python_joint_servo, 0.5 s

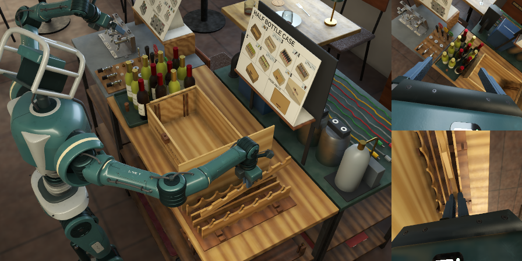R joints 99 62 -103 67 -85 81 8, 532 -492 223, 10 -1 -99, -6 -100 0, 7. L joints 142 57 -97 113 91 -101 -109, 432 285 527, 60 22 -76, 35 -94 0, 110. Torso joints 506. Base. Camera -179 -1156 1483, 41 57 -72, 81 -59 0
right.servo_j([1.731, 1.084, -1.799, 1.173, -1.484, 1.420, 0.138])
right.gripper.move(0.007)
left.servo_j([2.480, 0.989, -1.700, 1.980, 1.593, -1.771, -1.899])
left.gripper.move(0.110)
torso.move(0.506)
base.move(0.000, 0.000, 0.000)

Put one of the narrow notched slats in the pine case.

right.servo_j([1.950, 0.988, -1.778, 1.333, -1.465, 1.624, 0.255])
right.gripper.move(0.000)
left.servo_j([2.482, 0.987, -1.699, 1.975, 1.595, -1.773, -1.902])
torso.move(0.505)
